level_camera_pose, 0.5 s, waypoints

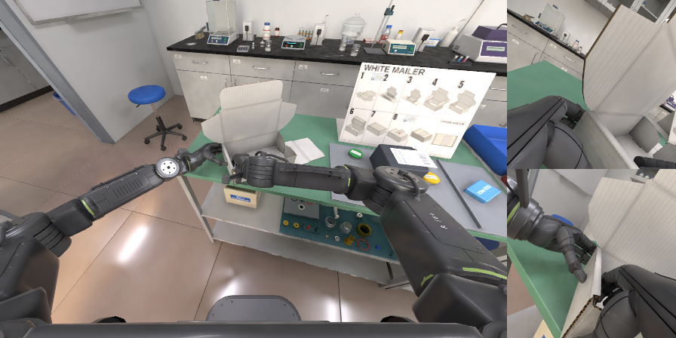R -60 443 378, -27 95 16, -20 -21 96, 55, tips 12 6 104, 18 73 105, 3 73 105, -11 73 102, -24 75 92. L -99 422 450, 96 28 7, 7 0 -100, 81, tips 12 9 102, 17 -81 106, 3 -89 105, -10 -90 102, -24 -88 86. Base. Head 0 48. Camera 1274, 0 75 67, 100 0 0
R485611344473595516480479596055t500500500i500500500m500500500r500500500l500500500 L475606362596528507507500400081t500500500i500500500m500500500r500500500l500500500 B500500500 E500500

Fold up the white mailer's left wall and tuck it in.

R484611344473595516480479596051t501503500i502498500 L475606363596528507508500400068t504497500i500505501l500501501 E499500
